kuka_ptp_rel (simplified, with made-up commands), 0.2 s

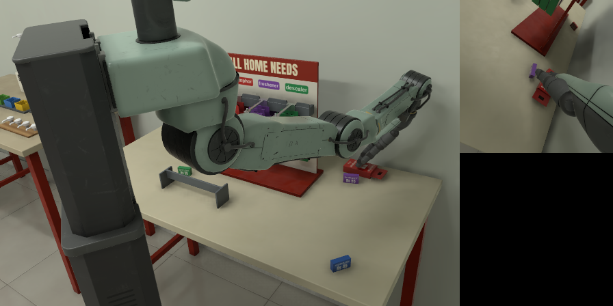R joints -20 64 36 13 -103 -98, 735 250 824, 21 -35 -91, -46 79 -41, 35, tips 69 124 89, 35 171 116, 6 184 122, -22 173 116. Torso joints 485. Base. Camera -78 -659 1522, 26 84 -47, 94 -34 -9

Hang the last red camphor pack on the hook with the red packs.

GRIP(19.2)
SET_middle({middle_x -0.7, middle_y 1.2, middle_z -0.6})
